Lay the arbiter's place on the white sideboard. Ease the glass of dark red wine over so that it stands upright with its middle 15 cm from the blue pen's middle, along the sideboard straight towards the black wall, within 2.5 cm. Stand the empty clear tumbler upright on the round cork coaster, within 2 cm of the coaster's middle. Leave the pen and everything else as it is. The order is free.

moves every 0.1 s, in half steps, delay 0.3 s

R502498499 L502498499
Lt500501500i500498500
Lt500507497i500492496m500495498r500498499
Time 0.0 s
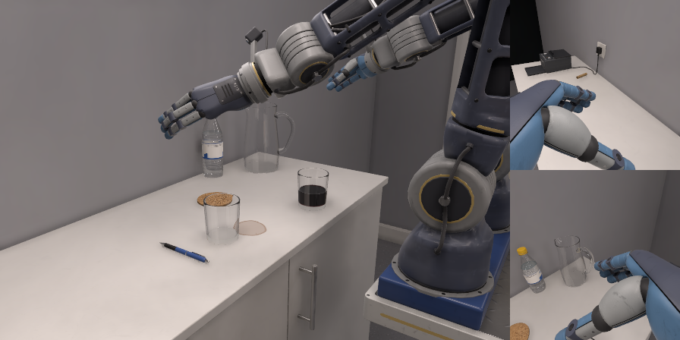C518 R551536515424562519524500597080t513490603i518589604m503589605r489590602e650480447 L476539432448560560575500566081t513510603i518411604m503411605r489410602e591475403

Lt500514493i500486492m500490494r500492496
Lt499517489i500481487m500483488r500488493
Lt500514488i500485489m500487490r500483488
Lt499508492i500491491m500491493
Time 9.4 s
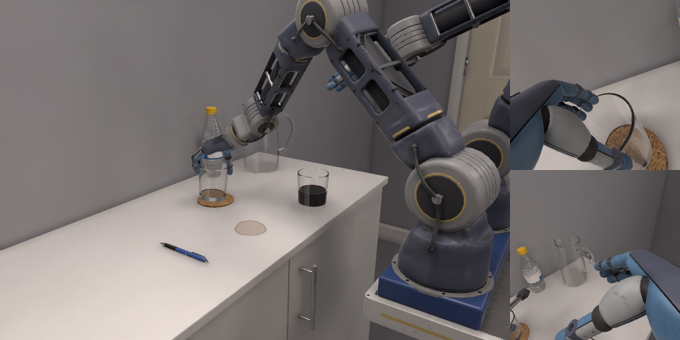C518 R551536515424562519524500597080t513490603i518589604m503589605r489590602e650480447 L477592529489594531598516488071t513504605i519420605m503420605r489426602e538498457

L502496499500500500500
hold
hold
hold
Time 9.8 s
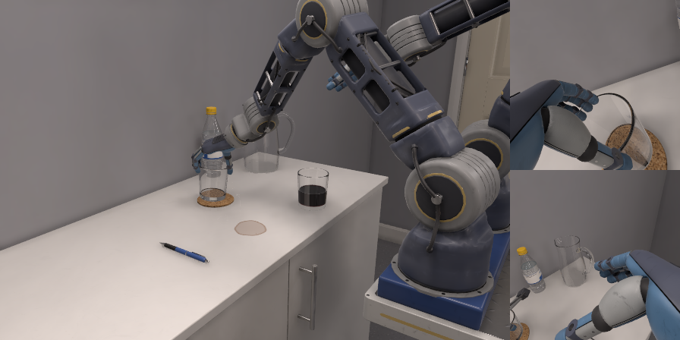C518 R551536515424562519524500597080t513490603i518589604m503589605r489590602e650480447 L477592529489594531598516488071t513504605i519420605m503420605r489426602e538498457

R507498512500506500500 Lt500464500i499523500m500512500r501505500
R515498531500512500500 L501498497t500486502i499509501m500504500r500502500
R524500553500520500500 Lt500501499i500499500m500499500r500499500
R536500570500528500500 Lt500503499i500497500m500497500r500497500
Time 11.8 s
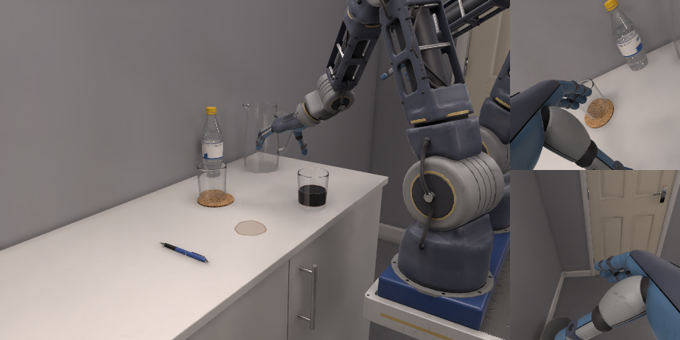C518 R603536557459562567585500552080t513490603i518589604m503589605r489590602e639478446 L527579523494595532596515475081t513517600i518403600m503403601r489403598e564481444

L544510475500506500500
L530506483
L514502492
L505500496
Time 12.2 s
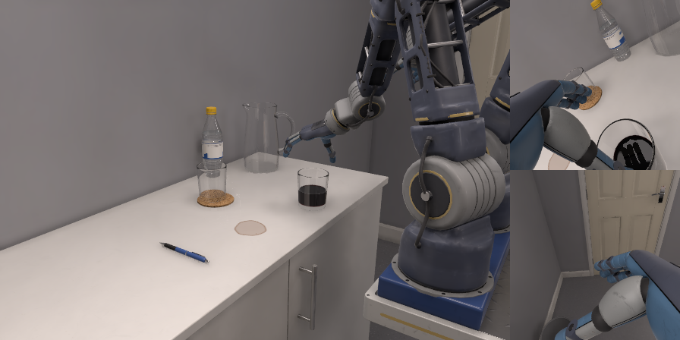C518 R603536557460562568586500551080t513490603i518589604m503589605r489590602e639478446 L541581517495595532594515471081t513517600i518403600m503403601r489403598e569479441

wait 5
R503498497
hold
hold
R502498499
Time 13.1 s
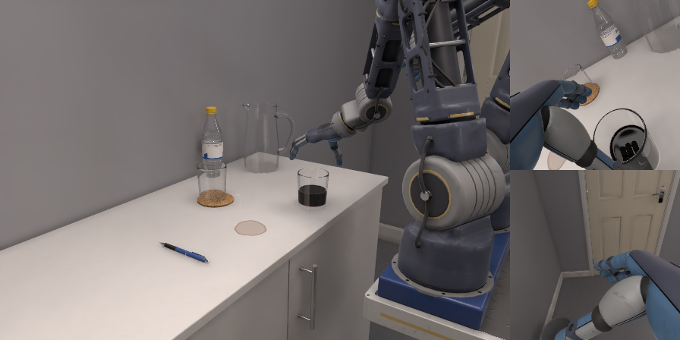C518 R603536557459562568586500552080t513490603i518589604m503589605r489590602e639478446 L543582516496595532594514470081t513517600i518403600m503403601r489403598e570479440

hold
L500508500t500505497i500496497m500495497r501495497
L499524503
L500538504t499504497
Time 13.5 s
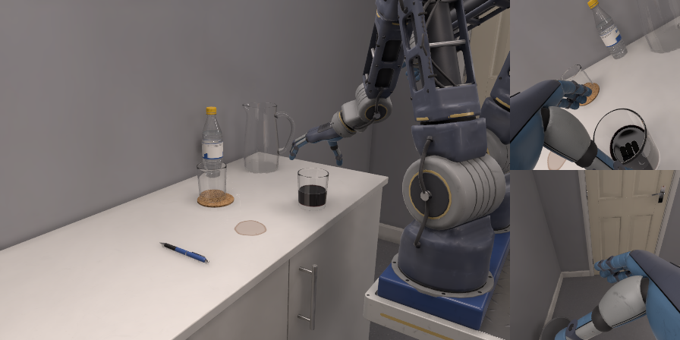C518 R603536557459562568586500552080t513490603i518589604m503589605r489590602e639478446 L543582516496595532594514470081t513517600i518403600m503403601r489403598e570479440

L499550507t500502498i500498499
L499548507502500499500t500501499
L500536504
L501520502
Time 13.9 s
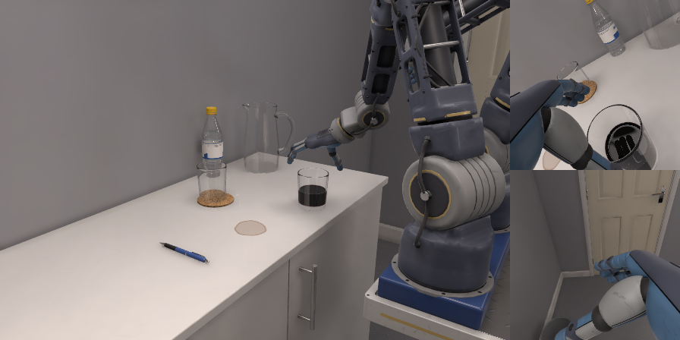C518 R604536557459562568586500552080t513490603i518589604m503589605r489590602e639478446 L543589517496595532594514470081t512522597i518400597m503399598r490398595e566482448

L502508499
L502500499
hold
hold
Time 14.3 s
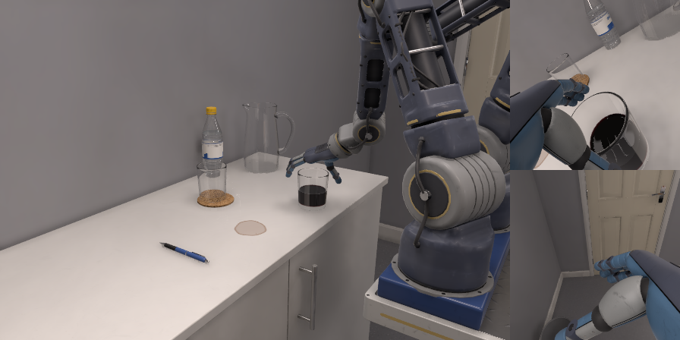C518 R603536557459562568586500552080t513490603i518589604m503589605r489590602e639478446 L542596518496595532594514470081t513522596i518399597m503398598r490398595e563485453

Lt500493505i500511507m500513507r500513507
Lt500488507i500512507
Li500514507m500513505r500513505
Lt500493503i500514503m500512501r500511502
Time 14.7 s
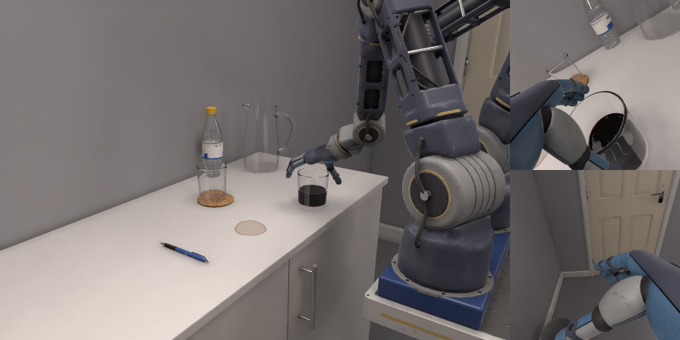C518 R603536557459562568586500552080t513490603i518589604m503589605r489590602e639478446 L543596518496594533594514470081t513521597i518400598m503401600r490401597e563485453

Lt500487503i499500500m500513501r500513500
Lt500496501i500497499m500513500r500512500
Lt500488503i499512503m500502501r500503500
Lt501473502i499524504m500507500r500502500
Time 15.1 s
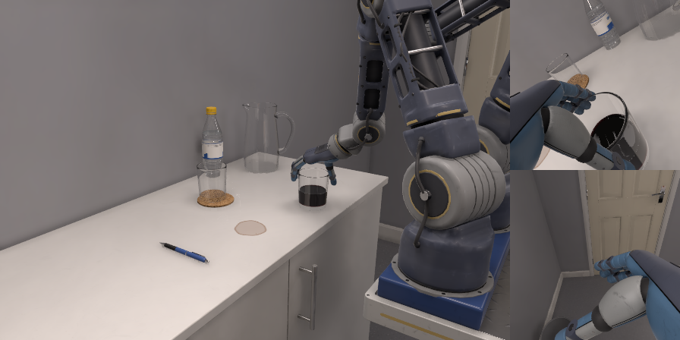C518 R603536557459562568586500552080t513490603i518589604m503589605r489590602e639478446 L542596518496594533594514470081t512509603i518413604m503418605r490418602e563485453

Lt502456499i499530503m501511500r500501500
Lt501459498i499526502m501513499r500506500
L501496497t501458498i499531499m501519498r500509500
L501488497499500498500
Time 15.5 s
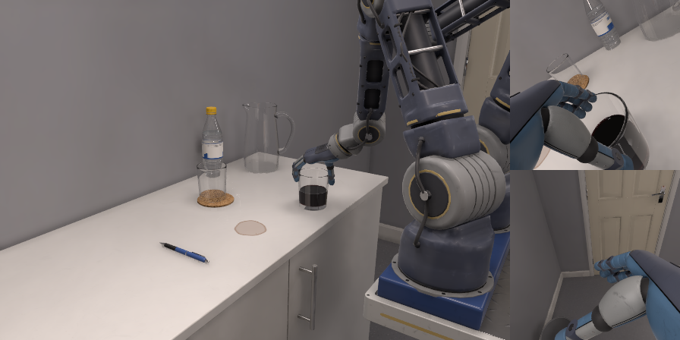C518 R604536557459562568586500552080t513490603i518589604m503589605r489590602e639478446 L543596518496594533594514470073t513502605i518415605m503418606r490421602e563485453

L500476500r501509500
L500466500i498527500
L501466497
L501472497
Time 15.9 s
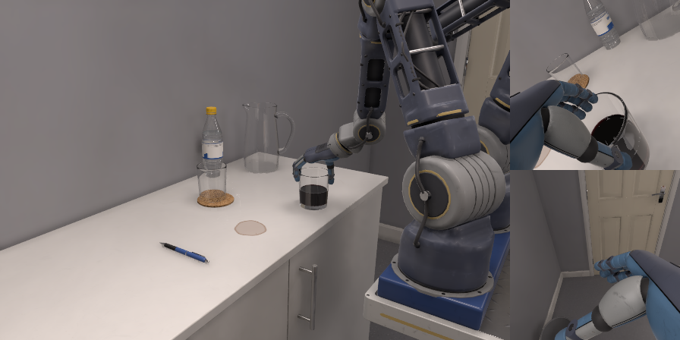C518 R603536557459562568586500552080t513490603i518589604m503589605r489590602e639478446 L543594518497595532594514470072t513503605i519418605m503419605r489423602e564484451

L502480499
hold
hold
hold
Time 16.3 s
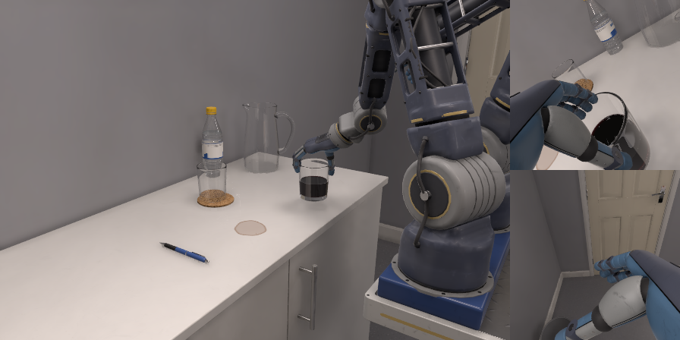C518 R603536557459562568586500552080t513490603i518589604m503589605r489590602e639478446 L543588518497595532594513470072t513503605i519418605m503419605r489423602e567482447

L492496490500498500500
L484496483500494500500
L476494473500490500500t500458498
L469492468501488502500
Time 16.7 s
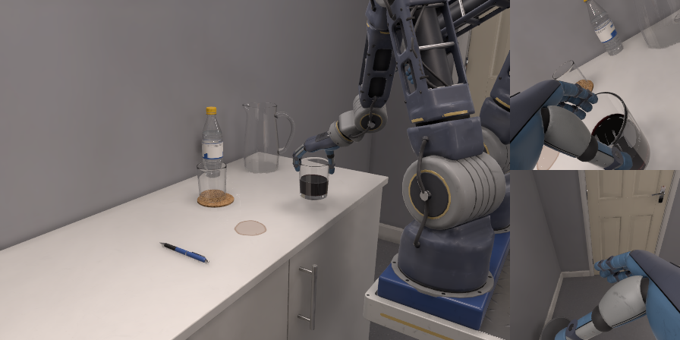C518 R603536557459562568586500552080t513490603i518589604m503589605r489590602e639478446 L542588517497595532595513470072t513503605i518418605m503419605r489423602e566481446

L459492459501484502500
L452494453500480500500
L449492450500480500500
L448492448500480500500
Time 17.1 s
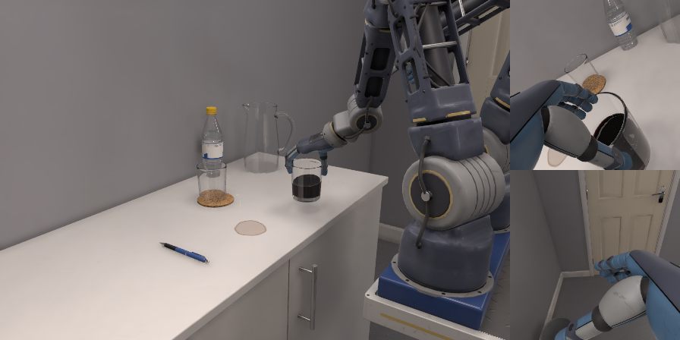C518 R603536557459562568586500552080t513490603i518589604m503589605r489590602e639478446 L535588511493594532597514479072t513503605i518418605m503419605r489423602e566480443

L448494448500480500500
L446494449500480500500
L447494446500478500500
L447494446498478501500t499458498i498526500r502509500
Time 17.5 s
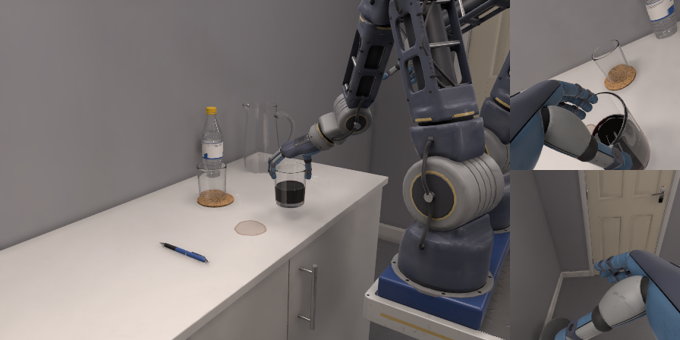C518 R603536557459562568586500552080t513490603i518589604m503589605r489590602e639478446 L523587500489594531599514494072t513503605i519418605m503419605r489423602e565479439

L448494448498480501500
L447494451501480502500
L448496448501480502500
L448496448500480500500
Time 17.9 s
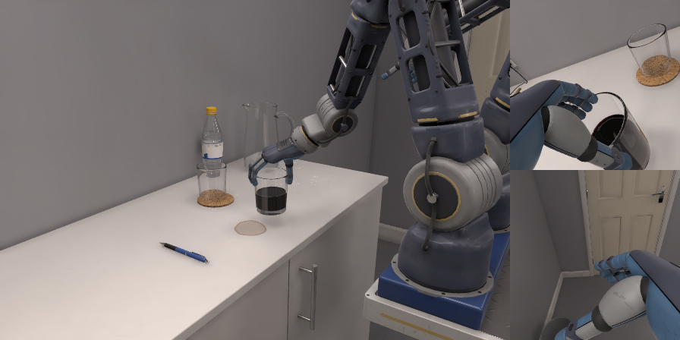C518 R603536557459562568586500552080t513490603i518589604m503589605r489590602e639478446 L510586488484595528599513510072t512503605i518418605m503419605r489423602e564479436

L448496448500478500500
L446496449500478500500
L446496449500480500500
L448496448500480500500
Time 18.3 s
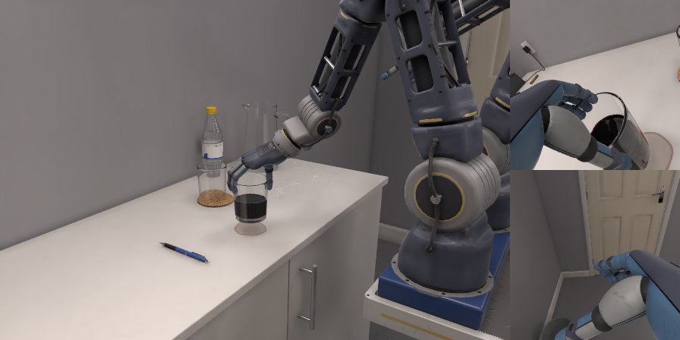C518 R603536557459562568586500552080t513490603i518589604m503589605r489590602e639478446 L498586477480595526596514526072t512503605i518418605m503419605r489423602e561479434

L448498448500480500500
L448496448501480502500e473508492
L448498448499478503500
L448498448500478500500
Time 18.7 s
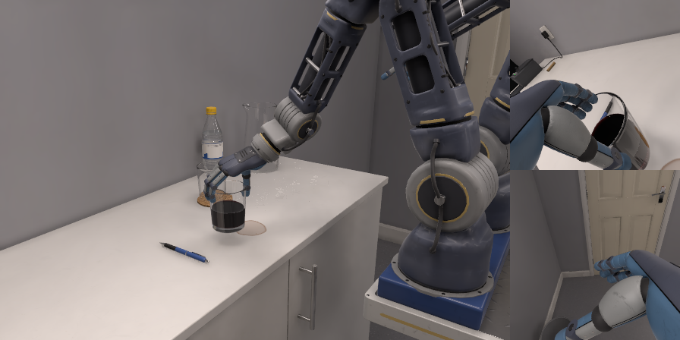C518 R603536557459562568586500552080t513490603i518589604m503589605r489590602e639478446 L486586466476595522591513540072t512503605i518418605m503419605r489423602e556480433

L449498450500480500500
L449498450500480500500t500459498i497526500
L446498449500480500500
L446498449500480500500
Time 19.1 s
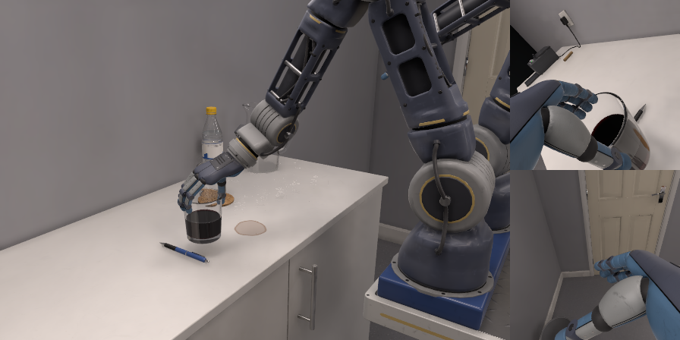C518 R603536557459562568586500552080t513490603i518589604m503589605r489590602e639478446 L474587455473595518583513554072t512503605i518418605m503419605r489423602e550482433

L449498450501480502500
L449500450501478502500
L448500448500478500500
L448500448498480501500
